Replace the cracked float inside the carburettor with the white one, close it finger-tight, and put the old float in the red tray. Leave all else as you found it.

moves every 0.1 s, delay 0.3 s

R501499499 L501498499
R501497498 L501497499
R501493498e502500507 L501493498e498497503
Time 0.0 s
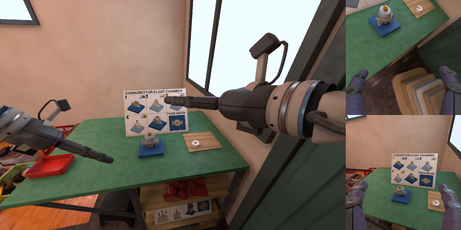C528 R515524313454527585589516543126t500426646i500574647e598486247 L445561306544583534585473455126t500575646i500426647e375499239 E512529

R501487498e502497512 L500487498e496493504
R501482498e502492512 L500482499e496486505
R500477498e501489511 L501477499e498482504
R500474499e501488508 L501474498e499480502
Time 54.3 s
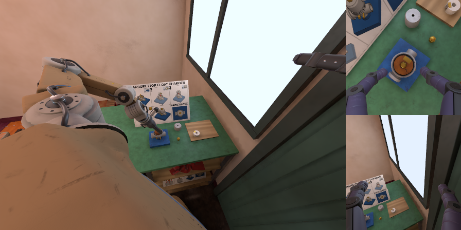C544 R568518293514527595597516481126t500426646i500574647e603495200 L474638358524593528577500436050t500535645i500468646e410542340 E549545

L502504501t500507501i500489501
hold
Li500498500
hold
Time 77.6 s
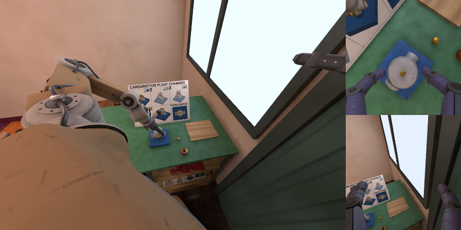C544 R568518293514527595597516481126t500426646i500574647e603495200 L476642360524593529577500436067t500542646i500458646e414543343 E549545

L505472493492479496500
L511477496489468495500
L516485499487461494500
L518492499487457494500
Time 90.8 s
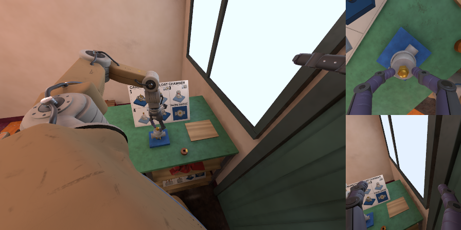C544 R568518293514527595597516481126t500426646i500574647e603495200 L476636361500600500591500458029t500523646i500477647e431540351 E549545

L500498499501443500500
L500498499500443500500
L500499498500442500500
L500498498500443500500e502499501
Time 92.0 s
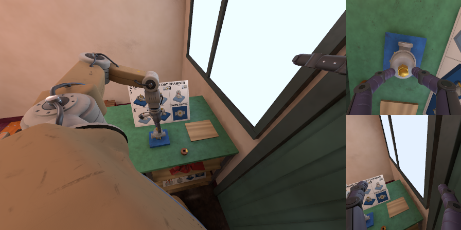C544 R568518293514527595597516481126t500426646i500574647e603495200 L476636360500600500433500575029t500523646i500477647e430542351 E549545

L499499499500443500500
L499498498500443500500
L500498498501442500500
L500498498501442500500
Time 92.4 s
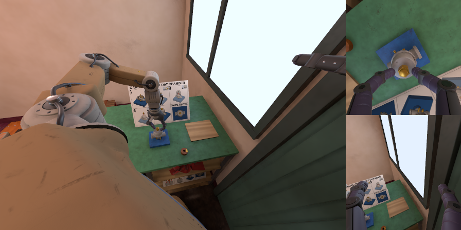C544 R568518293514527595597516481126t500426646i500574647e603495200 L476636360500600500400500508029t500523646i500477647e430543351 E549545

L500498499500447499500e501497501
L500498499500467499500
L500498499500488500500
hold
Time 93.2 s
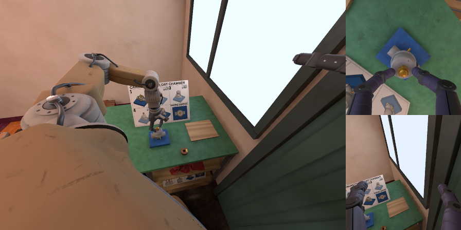C544 R568518293514527595597516481126t500426646i500574647e603495200 L476636360500600500444500417028t500522646i500478646e430542351 E549545

Lt500494500i500505500
Lt500495500i500505500
Lt500499500i500505500
L500498499500502500500t500496498i500505498
L500499499500514500500t500488495i500515494
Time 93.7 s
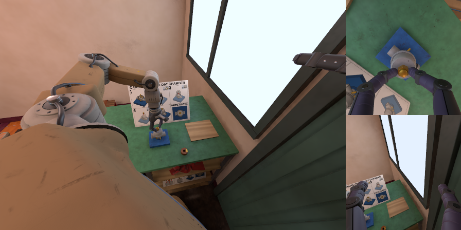C544 R568518293514527595597516481126t500426646i500574647e603495200 L476636360500600500444500417016t500516647i500483647e430542351 E549545

L500499498500528500500t500481491i500524488
L500498498501541500500t500479490i500527486
L500498499501550500500
L500498499500553500500i500527486
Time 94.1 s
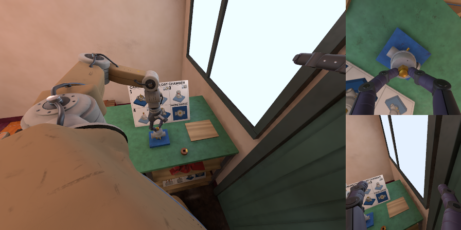C544 R568518293514527595597516481126t500426646i500574647e603495200 L476636360500600500422500437013t500515646i500485646e430542351 E549545

L500498499500555500500
L501498499500555500500
L501498499500555500500
L501498498500555500500e502497501
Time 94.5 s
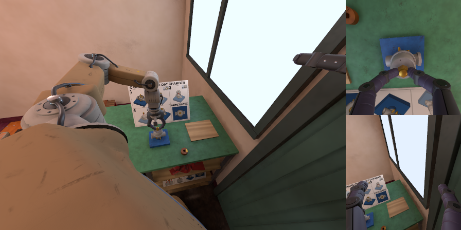C544 R568518293514527595597516481126t500426646i500574647e603495200 L476636360500600500400500503013t500514646i500485646e430542351 E549545

L501498498500554500500
L501498498500556500500
L500498498500556500500
L500498498500556500500
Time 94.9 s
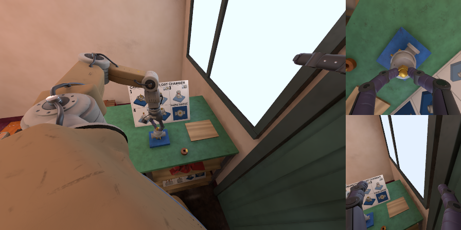C545 R568518293514527595597516481126t500426646i500574647e603495200 L476636360500600500434500575013t500514646i500485646e430542351 E549545

L500498498500555500500e502497501
L500498498501555500500
L500498498501556500500
L500498498500556500500
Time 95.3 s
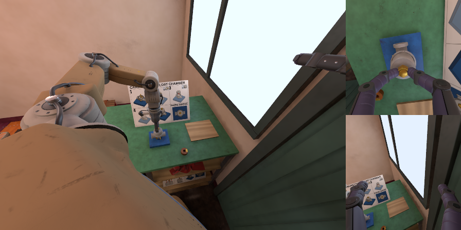C545 R568518293514527595597516481126t500426646i500574647e603495200 L476636360500600500512500599013t500514646i500485646e430541351 E549545

L500498498500555500500
L500498498500556500500e502497501
L500498498500556500500
L500498498500555500500
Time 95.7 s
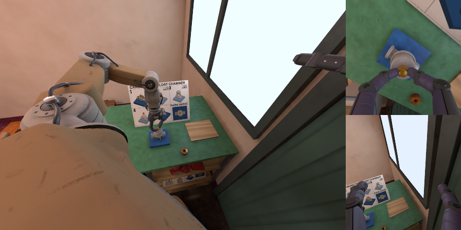C545 R568518293514527595597516481126t500426646i500574647e603495200 L476636360500600500582500558013t500514646i500485646e430541351 E549545

L500498498500555500500
L500498498500554500500
L500498498500554500500e502496501
L500498499500555500500
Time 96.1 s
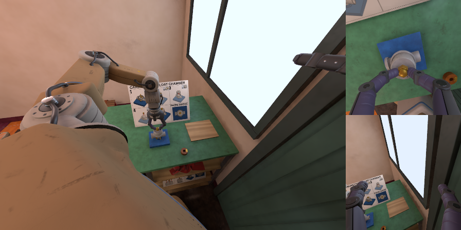C545 R568518293514527595597516481126t500426646i500574647e603495200 L476636360500600500597500478013t500514646i500485646e431540351 E549545

L500498499500551500500
L499498499500533500500
hold
hold
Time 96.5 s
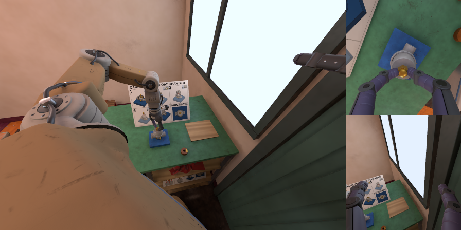C544 R568518293514527595597516481126t500426646i500574647e603495200 L476636360500600500551500414013t500514646i500485646e431540352 E549545

L500498499501500500500
hold
hold
Lt500485494i500521491
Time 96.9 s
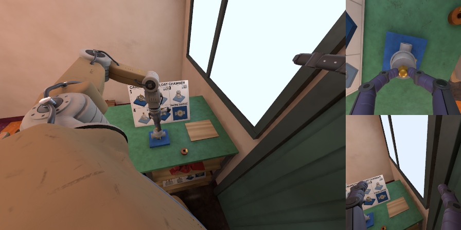C544 R568518293514527595597516481126t500426646i500574647e603495200 L476636360500600500543500409013t500514646i500485646e431540352 E549545

Lt500495498i500507497
Lt500501500i500499500
Lt500503500i500497500
Lt500505500i500495500
Lt500507500i500493500
Li500495500
Lt500503500
L499498498500496500500
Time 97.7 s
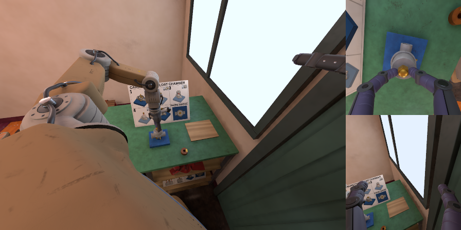C544 R568518293514527595597516481126t500426646i500574647e603495200 L476636360500600501543501410021t500519646i500481646e431540352 E549545

L499498498500476500500
L500498498500454500500
L500498499500444500500
L500499499500443499500e501500501
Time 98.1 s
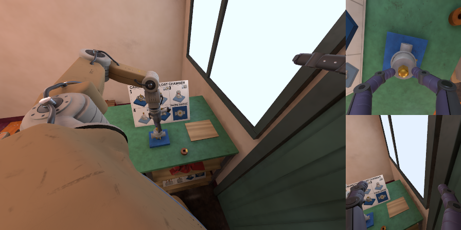C544 R568518293514527595597516481126t500426646i500574647e603495200 L476636360500600500549500413029t500523646i500477646e431540352 E549545

L500499498500442500500
L500498498500442500500
L500498499500443500500
L500498499501443500500
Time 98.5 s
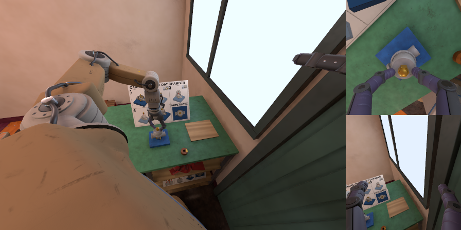C544 R568518293514527595597516481126t500426646i500574647e603495200 L476636360500600500597500477029t500523646i500477646e431540351 E549545

L500499498500443500500
L500498498500443500500e502499501
L500498499500443500500
L500498499500441500500
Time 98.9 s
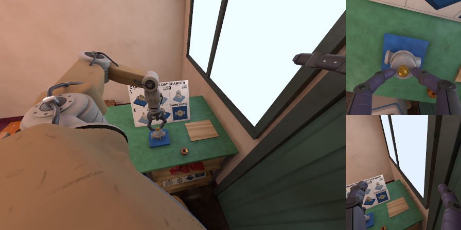C544 R568518293514527595597516481126t500426646i500574647e603495200 L476636360500600500573500569029t500523646i500477646e430541351 E549545

L499499498500441500500
L500498499500444500500
L500498499500443500500
L500498499500443500500e502500501
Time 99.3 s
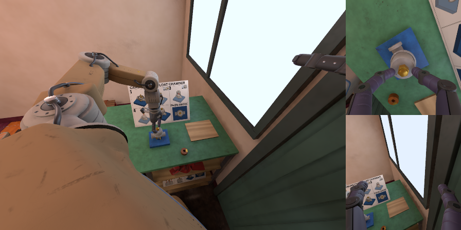C544 R568518293514527595597516481126t500426646i500574647e603495200 L476636360500600500505500600029t500523646i500477646e430542351 E549545

L500499498500441500500
L500498498500442500500
L500498499500443500500
L500499499500443500500
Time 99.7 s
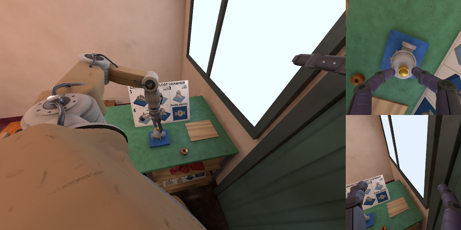C544 R568518293514527595597516481126t500426646i500574647e603495200 L476636360500600500427500569029t500523646i500477646e430542351 E549545

L500499499500442500500e502499501
L500498499500442500500
L500498498500443500500
L500498498500446500500
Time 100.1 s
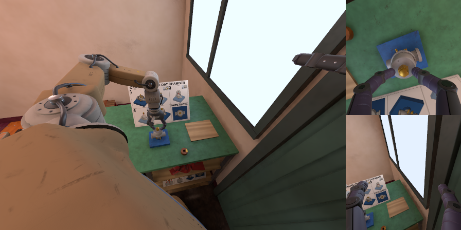C544 R568518293514527595597516481126t500426646i500574647e603495200 L476636360500600500401500488029t500523646i500477646e430543351 E549545

L500498499500467500500
L500498499501488500500
hold
hold
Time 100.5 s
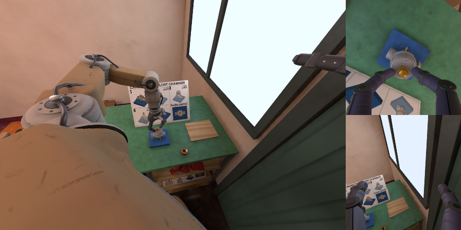C544 R568518293514527595597516481126t500426646i500574647e603495200 L476636360500600500439500420029t500523646i500477646e430543351 E549545

Lt500495500i500504500
hold
Lt500495500i500504500
Lt500495500i500504500
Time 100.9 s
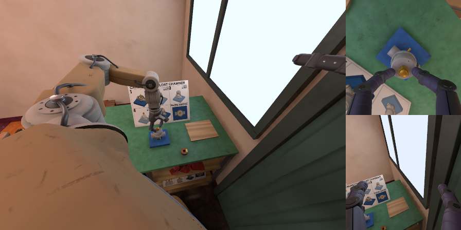C544 R568518293514527595597516481126t500426646i500574647e603495200 L476636360500600501443500418028t500522646i500478646e430543351 E549545

Lt500495500i500504500
Lt500498500i500504500
Lt500501500i500504501
L500499499t500495498i500505498
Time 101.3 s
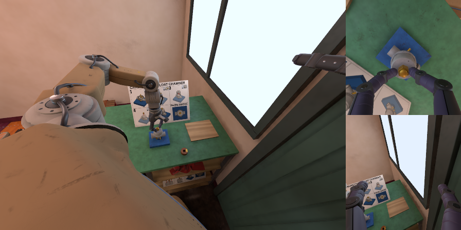C544 R568518293514527595597516481126t500426646i500574647e603495200 L476636360500600500443500418017t500516646i500483646e430543351 E549545

Lt500487495i500515494
Lt500480491i500524488
L500498499500502500500t500479490i500526486
L500498499500514500500
L500498499500528500500t500480491i500526487
L500498499500541500500
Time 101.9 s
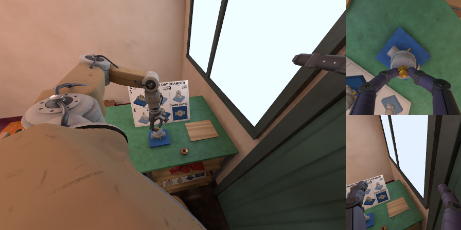C544 R568518293514527595597516481126t500426646i500574647e603495200 L476636360500600500442500418013t500515646i500485646e430544351 E549545

L500498499500550500500e501495501
L500498499500554500500
L500498499500555500500
L500498499500555500500
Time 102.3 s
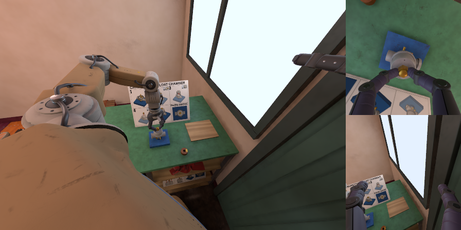C544 R568518293514527595597516481126t500426646i500574647e603495200 L476636360500600500407500463012t500514646i500485646e430543351 E549545

L501498499500556500500
L501498499500556500500
L501498498500555500500
L501498498500555500500e502496501
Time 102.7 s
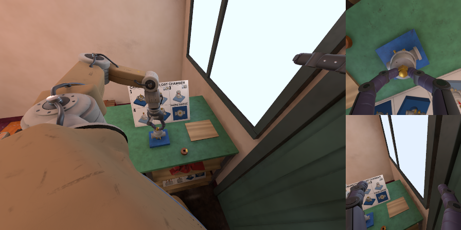C544 R568518293514527595597516481126t500426646i500574647e603495200 L476636360500600500410500544012t500514646i500485646e430542351 E549545

L501498498500555500500
L501498498500556500500
L500498498500555500500
L500498498500556499500
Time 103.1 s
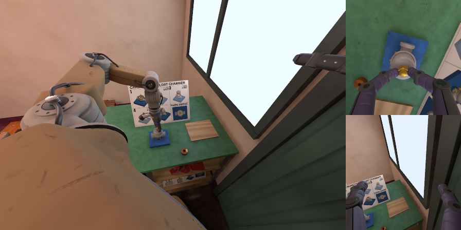C545 R568518293514527595597516481126t500426646i500574647e603495200 L476636360500600500472500596013t500514646i500485646e431542351 E549545

L500498498500555499500
L500498498500554500500e502497501
L500498498501556500500
L500498498501554500500
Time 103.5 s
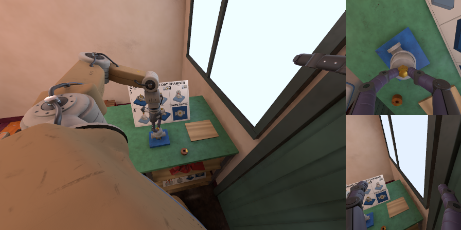C545 R568518293514527595597516481126t500426646i500574647e603495200 L476636360500600500552500586013t500514646i500485646e430542351 E549545

L500498498500554500500
L500498498500556500500
L500498498500554500500e502496501
L500498498500554500500
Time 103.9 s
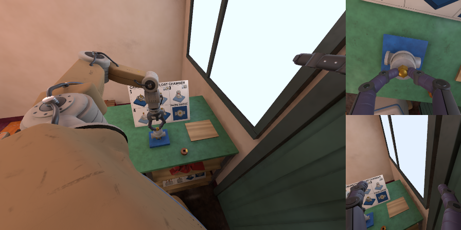C545 R568518293514527595597516481126t500426646i500574647e603495200 L476636360500600500600500508012t500514646i500485646e430541351 E549545

L500498498500555500500
L499498498500555500500
L499498499500551500500
L499498499500531500500t500481491i500527486
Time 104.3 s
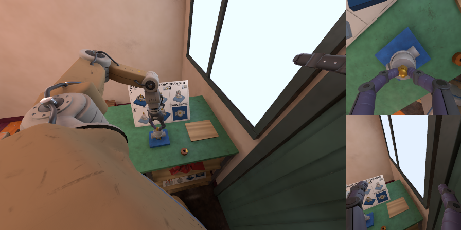C545 R568518293514527595597516481126t500426646i500574647e603495200 L476637360500600500573500432012t500514646i500485646e431540352 E549545

L499498499501512500500
hold
hold
Lt500485494i500521491
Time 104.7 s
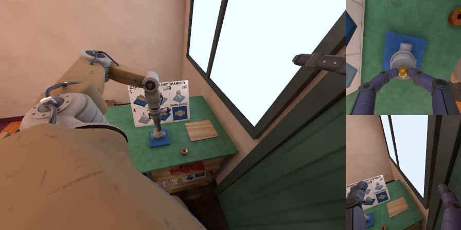C544 R568518293514527595597516481126t500426646i500574647e603495200 L476637360500600500542500409012t500514646i500485646e431540352 E549545

Lt500495498i500507497
Lt500501500i500499500
Lt500503500i500497500
Lt500504500i500495500
Lt500507499i500493500
Li500495500
Lt500504500
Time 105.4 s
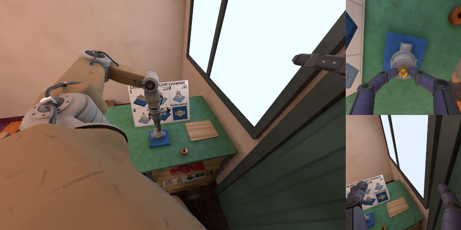C544 R568518293514527595597516481126t500426646i500574647e603495200 L476637360500600500542500409019t500518646i500482646e431540352 E549545

L501498498500496500500
L501498498500476500500
L500499498500454500500e502500501
L500499499500445500500
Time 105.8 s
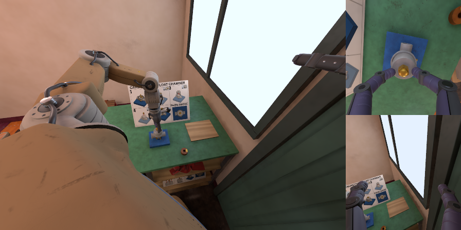C544 R568518293514527595597516481126t500426646i500574647e603495200 L476636360500600500544500410029t500524646i500478646e431540352 E549545

L500498499500443500500
L499498499500443500500
L500498499500442500500e501498501
L500498498500442500500
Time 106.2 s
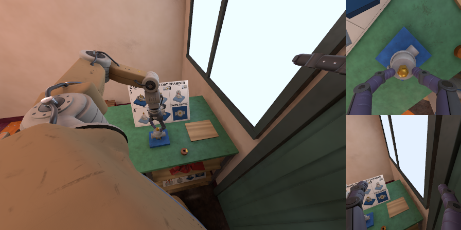C544 R568518293514527595597516481126t500426646i500574647e603495200 L476637360500600500597500477030t500524646i500477646e431541352 E549545

L500498498501443500500
L500499499500441500500
L500498499500442500500
L500498498500442500500
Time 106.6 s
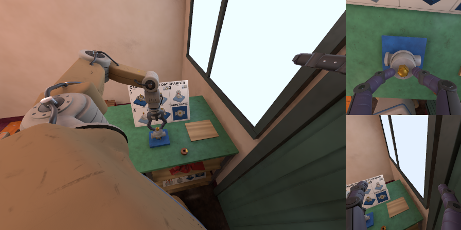C544 R568518293514527595597516481126t500426646i500574647e603495200 L476636360500600500586500551030t500524646i500477646e430541351 E549545

L500498498500443500500
L500499499500443500500
L500499499500443500500e502499501
L500498499500442500500
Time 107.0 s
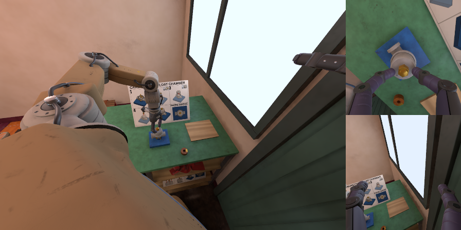C544 R568518293514527595597516481126t500426646i500574647e603495200 L476636360500600500516500599030t500524646i500477646e430542351 E549545

L500498499500442500500
L499499498500443500500
L500498498500442500500
L500498499500443500500
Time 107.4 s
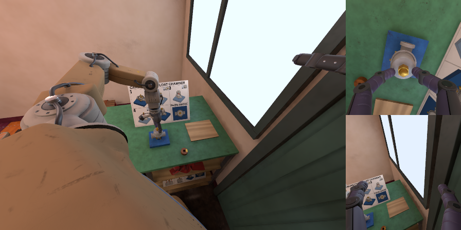C544 R568518293514527595597516481126t500426646i500574647e603495200 L476637360500600500435500576030t500524646i500477646e430542351 E549545

L500498499500442500500e502499501
L500498498500443500500
L500498499500444500500
L500499499500443500500
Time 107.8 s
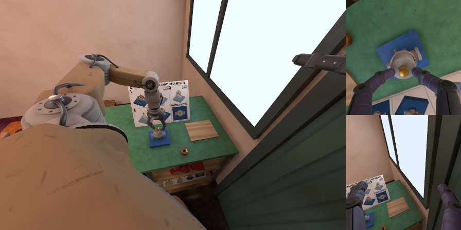C544 R568518293514527595597516481126t500426646i500574647e603495200 L476637360500600500400500498030t500524646i500477646e430543351 E549545

L500499498500447500500
L500498498500466499500
hold
L500498499500498500500
